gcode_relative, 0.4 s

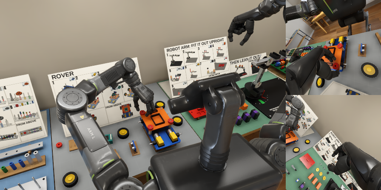R 460 -350 410, 0 0 -100, 91 42 0, 17, tips 15 24 124, 15 69 126, 6 44 74, -10 40 66, -21 40 59. L 473 49 108, 0 1 -100, 77 64 0, 37, tips 15 -21 125, 23 -73 126, 6 -73 125, -10 -41 66, -21 -39 60. Base. Camera -156 249 758, 73 -23 -64, -30 -95 0

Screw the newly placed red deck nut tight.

T1 G91 G1 X0.0 Y-0.1 Z0.0 A0.0 B0.0 C0.0 S17.9
T2 G91 G1 X1.1 Y1.0 Z-0.1 A-0.2 B-0.3 C39.8 S37.0
